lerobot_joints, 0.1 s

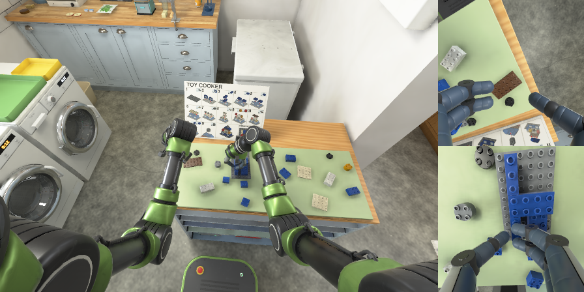R joints -14 18 78 39 -88 102, 558 -27 77, 0 0 -100, 7 -100 0, 3, tips 0 -11 146, 12 9 146, -12 9 146. L joints -7 9 102 -36 -94 -120, 542 226 150, 0 0 -100, 49 87 0, 44, tips 0 31 129, 12 -30 130, -12 -30 131. Torso joints 784. Base. Camera 103 6 898, 56 5 -83, 9 -100 0
{"right_j1.pos": -14.4, "right_j2.pos": 18.3, "right_j3.pos": 77.9, "right_j4.pos": 39.1, "right_j5.pos": -88.1, "right_j6.pos": 101.9, "right_grip.pos": 2, "right_thumb_x.pos": 0.0, "right_thumb_y.pos": -10.8, "right_thumb_z.pos": 145.7, "right_index_x.pos": 11.5, "right_index_y.pos": 9.3, "right_index_z.pos": 145.7, "right_middle_x.pos": -11.5, "right_middle_y.pos": 8.8, "right_middle_z.pos": 145.8, "left_j1.pos": -7.4, "left_j2.pos": 9.4, "left_j3.pos": 102.5, "left_j4.pos": -36.5, "left_j5.pos": -93.6, "left_j6.pos": -120.2, "left_grip.pos": 35, "left_thumb_x.pos": 0.0, "left_thumb_y.pos": 31.1, "left_thumb_z.pos": 129.5, "left_index_x.pos": 11.5, "left_index_y.pos": -29.6, "left_index_z.pos": 130.4, "left_middle_x.pos": -11.5, "left_middle_y.pos": -29.7, "left_middle_z.pos": 130.6, "t1.pos": 783.6, "forward.pos": 0.0, "left.pos": 0.0, "turn_left.pos": 0.0}

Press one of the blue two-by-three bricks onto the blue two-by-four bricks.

{"right_j1.pos": -13.6, "right_j2.pos": 18.3, "right_j3.pos": 80.0, "right_j4.pos": 39.5, "right_j5.pos": -90.2, "right_j6.pos": 102.7, "right_grip.pos": 3, "right_thumb_x.pos": 0.0, "right_thumb_y.pos": -11.3, "right_thumb_z.pos": 145.5, "right_index_x.pos": 11.5, "right_index_y.pos": 10.0, "right_index_z.pos": 147.6, "right_middle_x.pos": -11.5, "right_middle_y.pos": 10.5, "right_middle_z.pos": 147.5, "left_j1.pos": -7.4, "left_j2.pos": 9.3, "left_j3.pos": 102.8, "left_j4.pos": -36.5, "left_j5.pos": -93.8, "left_j6.pos": -120.3, "left_grip.pos": 35, "left_thumb_x.pos": 0.0, "left_thumb_y.pos": 31.3, "left_thumb_z.pos": 129.5, "left_index_x.pos": 11.5, "left_index_y.pos": -29.7, "left_index_z.pos": 130.3, "left_middle_x.pos": -11.5, "left_middle_y.pos": -29.6, "left_middle_z.pos": 130.4, "t1.pos": 783.3, "forward.pos": 0.1, "left.pos": 0.1, "turn_left.pos": 0.0}
